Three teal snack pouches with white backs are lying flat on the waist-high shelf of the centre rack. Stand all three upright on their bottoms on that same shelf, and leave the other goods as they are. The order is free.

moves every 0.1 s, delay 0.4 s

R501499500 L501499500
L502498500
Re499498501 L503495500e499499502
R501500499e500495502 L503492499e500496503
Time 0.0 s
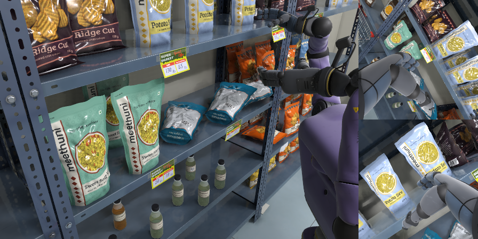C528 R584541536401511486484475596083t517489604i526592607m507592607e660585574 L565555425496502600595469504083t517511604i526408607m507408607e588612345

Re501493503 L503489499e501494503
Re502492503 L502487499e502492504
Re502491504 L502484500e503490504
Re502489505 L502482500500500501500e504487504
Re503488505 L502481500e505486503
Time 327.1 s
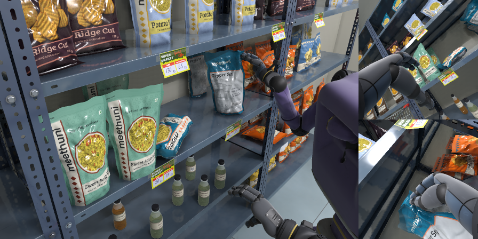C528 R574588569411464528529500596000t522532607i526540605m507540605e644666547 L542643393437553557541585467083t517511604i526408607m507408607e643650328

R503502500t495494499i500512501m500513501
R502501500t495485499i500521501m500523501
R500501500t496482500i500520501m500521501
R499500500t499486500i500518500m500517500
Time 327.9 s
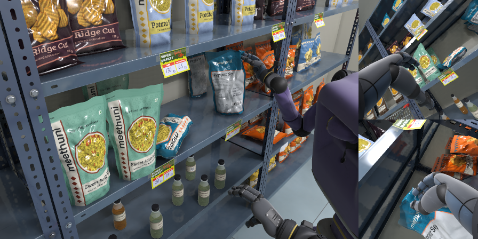C528 R574589569411464528529500596021t517522606i526559607m507559607e646667546 L542643393437553557541585467083t517511604i526408607m507408607e643650328

Ri500498500m500498500
R500499500i500497501m500497501
Ri500496501m500496501
Ri500496501m500496501
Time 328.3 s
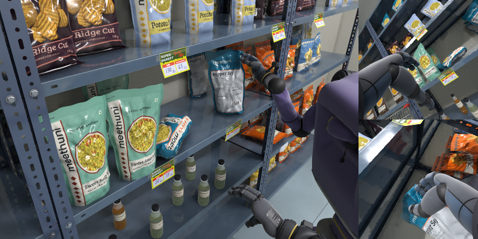C528 R572590569411464528530500596037t517517606i526569606m507569606e645667545 L542643393437553557541585467083t517511604i526408607m507408607e643650328

Ri500497500m500496500
Ri500497500m500497500
hold
Rm500498500
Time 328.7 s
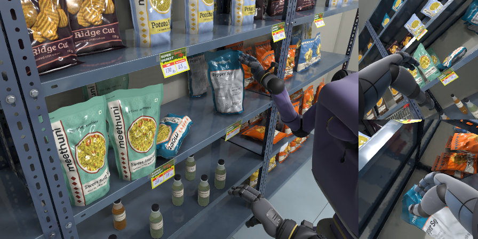C528 R572590569411464528529500596034t517517606i526567606m507567606e645667545 L542643393437553557541585467083t517511604i526408607m507408607e643650328

hold
hold
hold
Rm500500501
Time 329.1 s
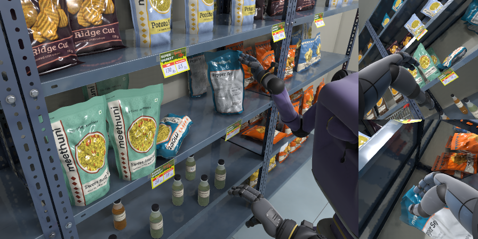C528 R572590569411464528529500596030t517517606i526563606m507563606e645667545 L542643393437553557541585467083t517511604i526408607m507408607e643650328

hold
Ri500501501
Ri500501500m500501500
hold
Ri500501500
Ri500501500
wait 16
Ri500500499m500499499
hold
hold
hold
hold
Ri500501501m500500501
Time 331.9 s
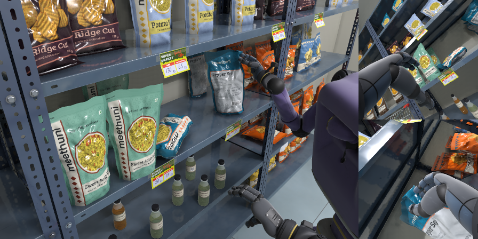C528 R572590569411464528529500596030t517517606i526563606m507563606e645667545 L542643393437553557541585467083t517511604i526408607m507408607e643650328

hold
Rt500503500i500499501m500499501
R499499499t500505499i500498500m500499500
R497499498t500502500i500499500
R495500495t500506499i500495499m500497499
R495501492t500500501i500499500m500499500
R497501490t500504499i500496499m500498499e496501497
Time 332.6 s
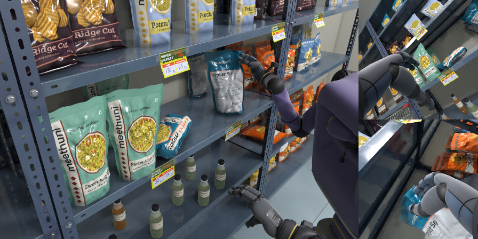C528 R571590569411464528529500596028t517518606i526562607m507562607e645667545 L542643393437553557541585467083t517511604i526408607m507408607e643650328

R499500489t500499500i500500501m500500501
R500499489t500502499i500498500m500499500
R501500489t500505499i500496499m500499500
R501500491t500506499m500498500
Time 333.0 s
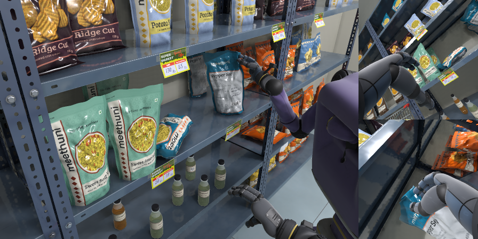C528 R569591567411464528529500596022t517522606i526560606m507560606e643667543 L542643393437553557541585467083t517511604i526408607m507408607e643650328

R502499494t500504499
Rt500501500i500498500
R501499499t500499500i500499500
Rt500498501
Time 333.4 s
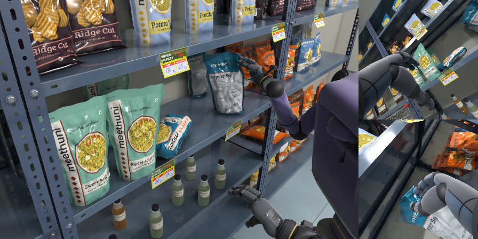C528 R569591562411464528529500596018t517525605i526558606m507558606e641668541 L542643393437553557541585467083t517511604i526408607m507408607e643650328

hold
Ri500501500
Ri500500501
hold
hold
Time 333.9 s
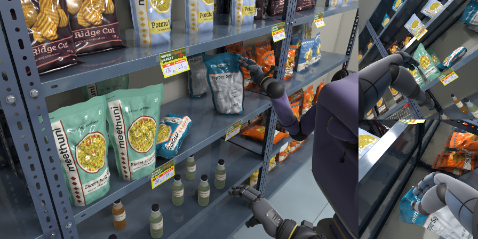C528 R569591560411464528529500596015t517526605i526557606m507557606e641668539 L542643393437553557541585467083t517511604i526408607m507408607e643650328

Ri500499500
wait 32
R501499502t500499500i500500499
R501498503t500495501i500503500m500503500
R501498503t500491500i500507500m500507500
R501498504t500490500i500508500m500508500
R501498506i500507500
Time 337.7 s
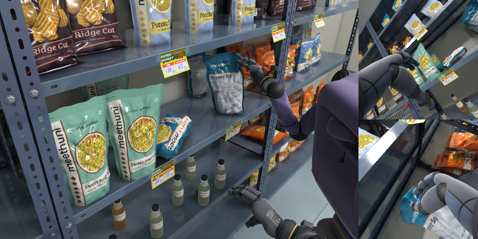C528 R569591560411464528529500596016t517525605i526557607m507557607e641668540 L542643393437553557541585467083t517511604i526408607m507408607e643650328

R501498507i500505500
R501498507
R501497507
R501497507i500502500
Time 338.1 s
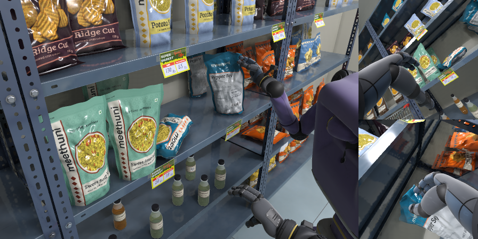C528 R569591562411464527529500596032t517517606i526564607m507564607e641668540 L542643393437553557541585467083t517511604i526408607m507408607e643650328

R501498506e501497507
R501499505
R501499505i500501500
R501498504
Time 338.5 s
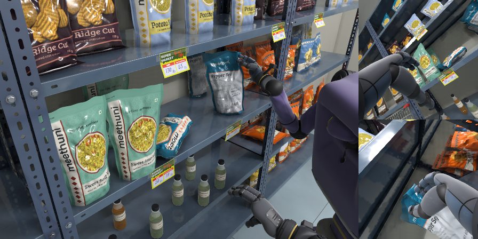C528 R568590565411464527529500596036t517515605i526567607m507567607e641667542 L542643393437553557541585467083t517511604i526408607m507408607e643650328

hold
hold
R501499501
Ri500500499
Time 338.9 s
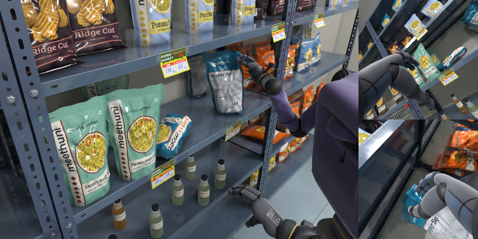C528 R568590567411464527529500596037t517514605i526567607m507567607e642666544 L542643393437553557541585467083t517511604i526408607m507408607e643650328

Ri500500499
Ri500499500
Ri500500501
hold
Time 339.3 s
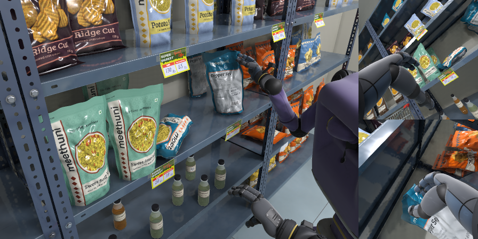C528 R568590568411464528529500596037t517514605i526567607m507567607e642666544 L542643393437553557541585467083t517511604i526408607m507408607e643650328

hold
hold
hold
hold
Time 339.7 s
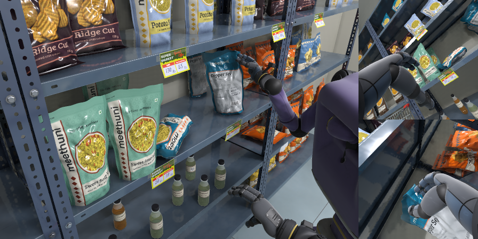C528 R568590568411464528529500596036t517514605i526566606m507566606e642666544 L542643393437553557541585467083t517511604i526408607m507408607e643650328

Ri500500499
hold
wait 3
Ri500501500
hold
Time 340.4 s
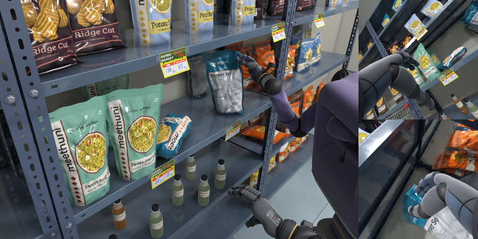C528 R568590568411464528529500596036t517514605i526566606m507566606e642666544 L542643393437553557541585467083t517511604i526408607m507408607e643650328

hold
hold
hold
hold
hold
Ri500500501
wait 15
Ri500501500
hold
hold
hold
hold
hold
hold
hold
Ri500500499
hold
hold
hold
hold
Ri500500501
hold
hold
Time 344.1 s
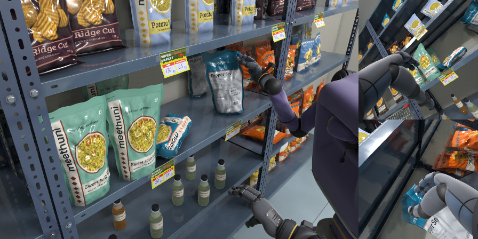C528 R568590568411464528529500596036t517514605i526566607m507566607e642666544 L542643393437553557541585467083t517511604i526408607m507408607e643650328

hold
R501498501
R500498503
R500499504
R500499505
R500499505
R500499505
R500499504
R500499504
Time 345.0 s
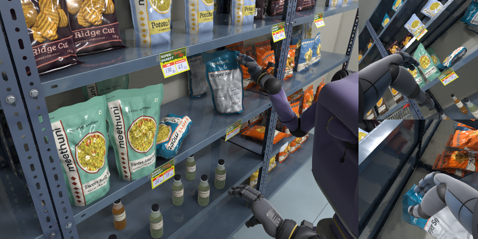C528 R568590569411464528529500596036t517514605i526566607m507566607e642666545 L542643393437553557541585467083t517511604i526408607m507408607e643650328

hold
hold
hold
hold
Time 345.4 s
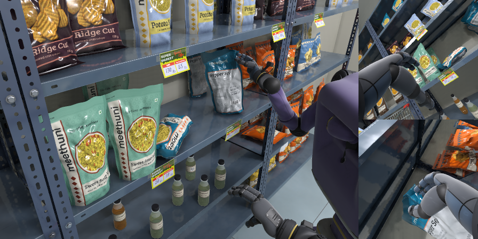C528 R567590571411464527529500596036t517514605i526566607m507566607e642666545 L542643393437553557541585467083t517511604i526408607m507408607e643650328

hold
hold
hold
hold
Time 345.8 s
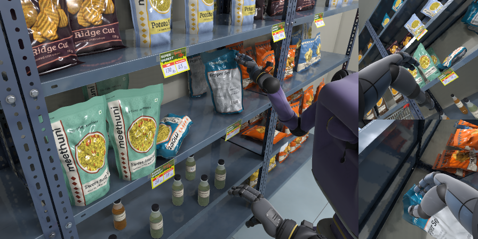C528 R567590571411464528529500596036t517514605i526566607m507566607e642666546 L542643393437553557541585467083t517511604i526408607m507408607e643650328

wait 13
R501500499500499499500
R501501498
R501503495499498498500
R501505493499496496500
R501507492499496496500
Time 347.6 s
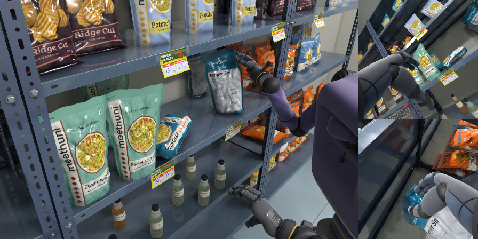C528 R567590571411464527529500596036t517514605i526566607m507566607e642666546 L542643393437553557541585467083t517511604i526408607m507408607e643650328

R501507492499496496500
R501506492499496496500e505500503
R501506493499497496500
R501505495499498497500i500500499
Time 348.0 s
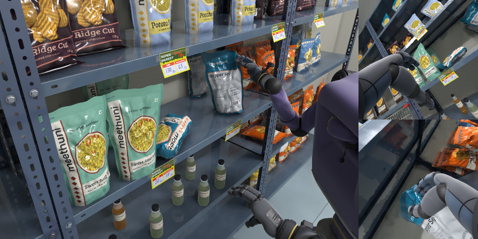C528 R567592569408469524525500597036t517514605i526566607m507566607e644666546 L542643393437553557541585467083t517511604i526408607m507408607e643650328

R501502496500498498500
hold
hold
hold
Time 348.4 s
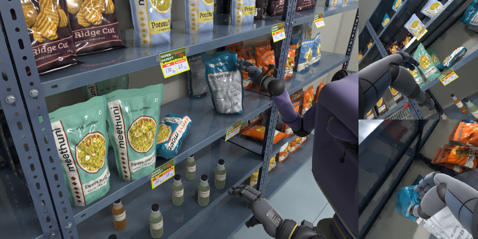C528 R567596565405474520520500598036t517514605i526566607m507566607e646667546 L542643393437553557541585467083t517511604i526408607m507408607e643650328

hold
R501499500i500500501
hold
hold
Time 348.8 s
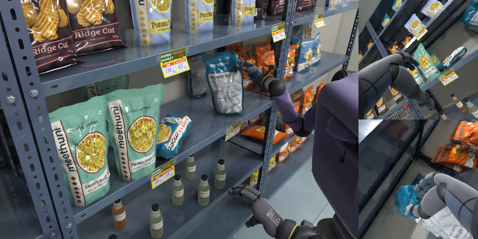C528 R567596565405476518519500598036t517514605i526566606m507566606e647667546 L542643393437553557541585467083t517511604i526408607m507408607e643650328

hold
hold
hold
hold
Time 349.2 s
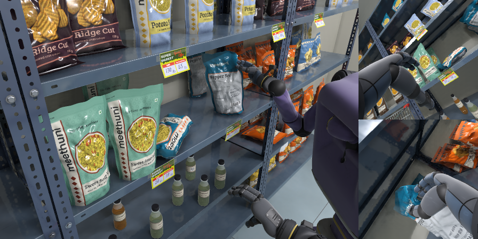C528 R567596565405476518519500598036t517514605i526566607m507566607e647667546 L542643393437553557541585467083t517511604i526408607m507408607e643650328

hold
hold
hold
Ri500500499
hold
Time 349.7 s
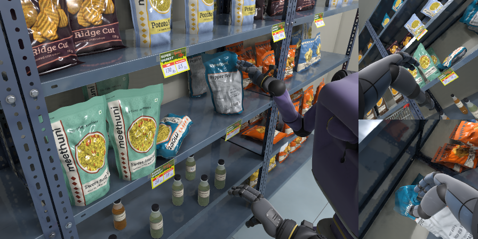C528 R567596565405476518519500598036t517514605i526566607m507566607e647667546 L542643393437553557541585467083t517511604i526408607m507408607e643650328

hold
hold
hold
hold
hold
Ri500501500
hold
hold
hold
hold
hold
Ri500500501
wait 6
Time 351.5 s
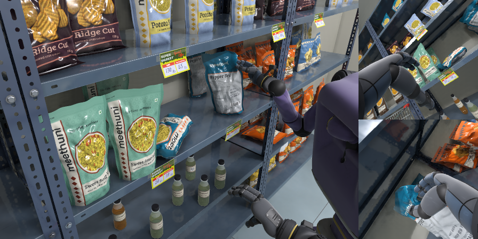C528 R567596565405476518519500598036t517514605i526566607m507566607e647667546 L542643393437553557541585467083t517511604i526408607m507408607e643650328

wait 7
Ri500500499
hold
hold
hold
hold
hold
Ri500500501
hold
R500499500500501500500
R499499500500505500500
R499499499500509500500
R498499498500513500500e479500485
R497498497500516500500
R497498498500516501500
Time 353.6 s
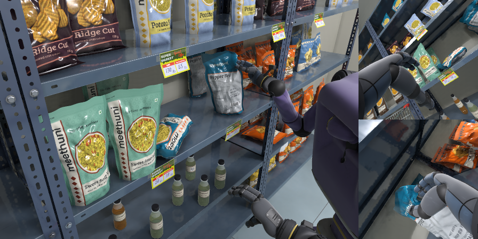C528 R567596565405476520521500598036t517514605i526566607m507566607e647667546 L542642393437553557541585467083t517511604i526408607m507408607e643650328

R497498498500515501500
R498499499500512500500i500500499e483496489
R499499499499509500500
hold
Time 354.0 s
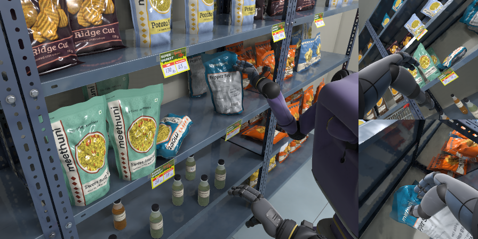C528 R565596564411476539540500592036t517514605i526566607m507566607e638667540 L542643393437553557541585467083t517511604i526408607m507408607e643650328

hold
hold
hold
Ri500500501
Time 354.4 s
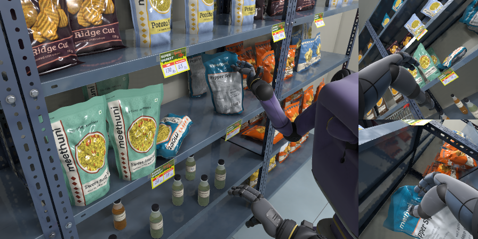C528 R564596564419476553554500584036t517514605i526566606m507566606e631666534 L542643393437553557541585467083t517511604i526408607m507408607e643650328

hold
hold
hold
hold
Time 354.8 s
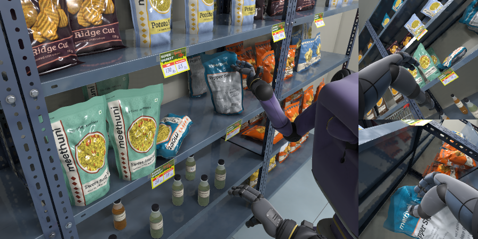C528 R564596564419476553554500584036t517514605i526566606m507566606e631666534 L542643393437553557541585467083t517511604i526408607m507408607e643650328

hold
hold
hold
hold
Ri500499500
hold
hold
hold
hold
hold
Ri500500499
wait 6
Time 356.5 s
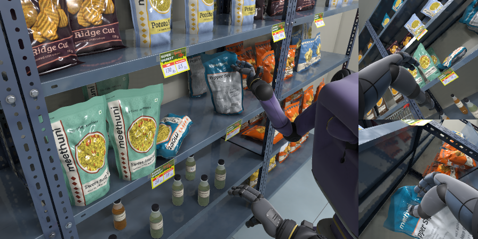C528 R564596564419476553554500584036t517514605i526566606m507566606e631666534 L542643393437553557541585467083t517511604i526408607m507408607e643650328

hold
Ri500500501
hold
hold
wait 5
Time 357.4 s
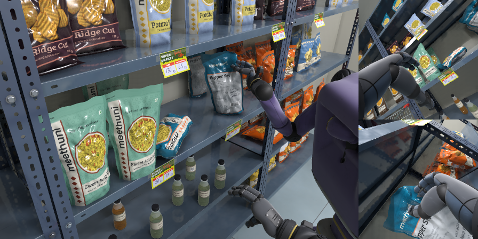C528 R564596564419476553554500584036t517514605i526566607m507566607e631666534 L542643393437553557541585467083t517511604i526408607m507408607e643650328

hold
Ri500499500
hold
hold
hold
hold
hold
Ri500500499
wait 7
R502499501t500503500i500497500m500497500
R502498503t500505500i500496500m500496500
R501498503i500496500m500496500
R501499503t500504500i500496500m500496500
R501499503t500504500i500496500m500496500
R501499503i500496500m500496500
R501499503t500504500i500496500m500496500
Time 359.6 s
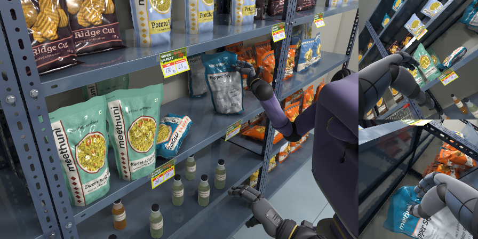C528 R564596564419476553554500584032t517516605i526564606m507564606e631666534 L542643393437553557541585467083t517511604i526408607m507408607e643650328

R502499503t500504500i500496500m500496500
R502498503t500504500i500496500m500496500
Rt500504500i500496500m500496500
R501499502t500504500i500495500m500495500
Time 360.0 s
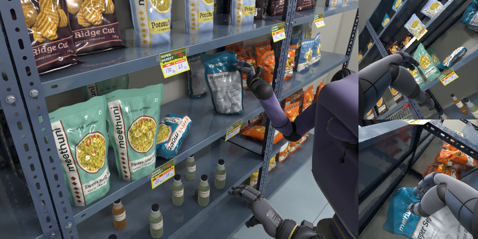C528 R564596566419476553554500584023t517520605i526559606m507559606e631666535 L542643393437553557541585467083t517511604i526408607m507408607e643650328

R501499502t500504500i500495500m500495500
Rt500505500i500495500m500495500
Rt500505500i500495500m500495500
R502499501t500505500i500495500m500495500
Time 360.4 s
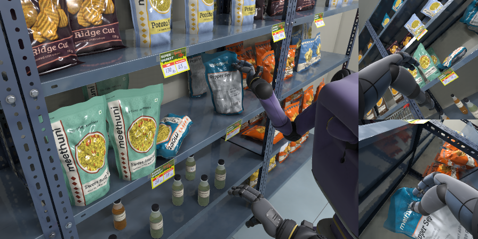C528 R565596567419476553554500584016t517524606i526555606m507555606e631666535 L542643393437553557541585467083t517511604i526408607m507408607e643650328

Rt500505500i500495500m500495500
Rt500506500i500494500m500494500
Rt500507499i500494499m500494499
Rt500507499i500493499m500493499
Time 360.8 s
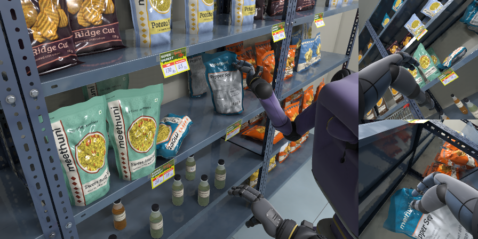C528 R565596567419476553554500584006t517528606i526550607m507550607e631666535 L542643393437553557541585467083t517511604i526408607m507408607e643650328

Rt501510497i500494497m500495498
Rt502520492i500487493m500492496
Rt503530486i500481488m500488493
Rt503531485i500479487m500487493
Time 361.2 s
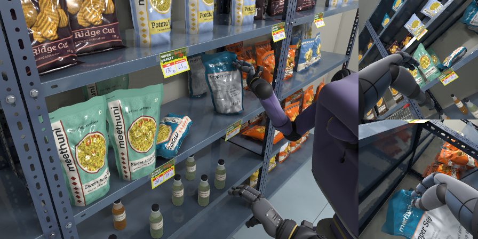C528 R565596567419476553554500584000t517530607i526546608m507546608e631666536 L542643393437553557541585467083t517511604i526408607m507408607e643650328

hold
hold
hold
Rt504529486
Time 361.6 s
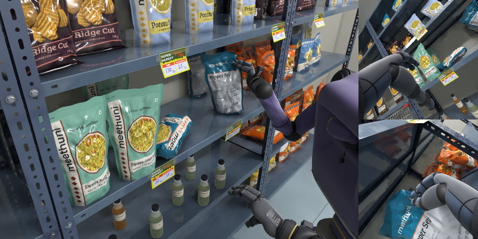C528 R565596567419476553554500584000t517533606i526546608m507546608e631666536 L542643393437553557541585467083t517511604i526408607m507408607e643650328

hold
hold
hold
hold
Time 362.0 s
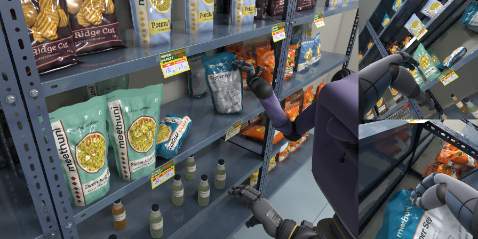C528 R565596567419476553554500584000t516534606i526546608m507547608e631666536 L542643393437553557541585467083t517511604i526408607m507408607e643650328

hold
hold
hold
hold
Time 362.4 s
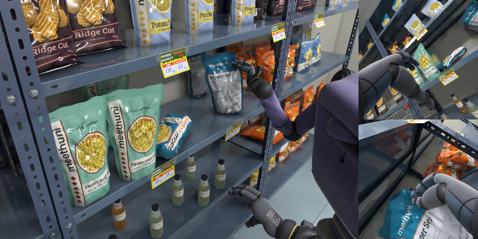C528 R565596567419476553554500584000t516536605i526546608m507547608e631666536 L542643393437553557541585467083t517511604i526408607m507408607e643650328

hold
R505500499
R509501498
R515501497e510503502
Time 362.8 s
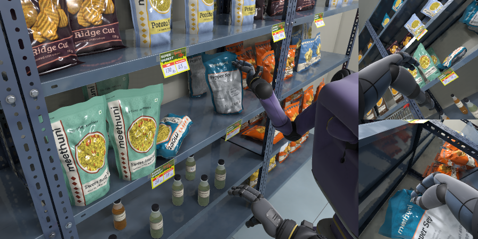C528 R565596567419476553554500584000t517537605i526547608m507547609e631666536 L542643393437553557541585467083t517511604i526408607m507408607e643650328

R518502496e512505502
R519503494e512506499
R517503492
R513502489
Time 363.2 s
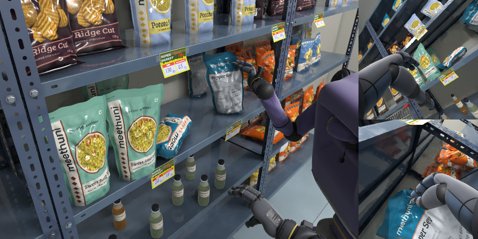C528 R566596567419476553554500584000t516536605i526546608m507546608e633666535 L542643393437553557541585467083t517511604i526408607m507408607e643650328

R510503487
R507503484500501501500
R506503482
R504503481500501500500
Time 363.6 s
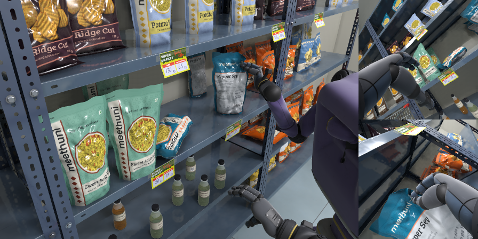C528 R574598564419476553554500584000t517538605i526546608m507546608e638669535 L542643393437553557541585467083t517511604i526408607m507408607e643650328

R503502480e497501489
R502502482499501500500m500485492e496501490
R502502485499502500500e496501490
R501502489e496500496
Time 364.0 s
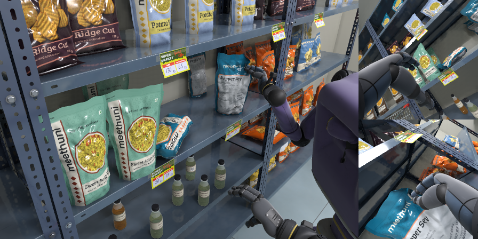C528 R577600557419475554555500583000t516538605i526547609m507547609e640671531 L542643393437553557541585467083t517511604i526408607m507408607e643650328

R501501493e497499502
R501499497e498499503
hold
hold
